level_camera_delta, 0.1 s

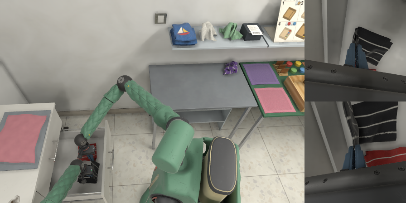R -403 1610 682, 24 93 -26, -97 23 -8, 4. L -393 1608 561, 22 97 7, -97 23 -8, 4. Base. Camera 2120, 2 79 61, 100 -3 0

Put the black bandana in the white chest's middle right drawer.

R487509500500500498501 L487509501500500499497 B500500500
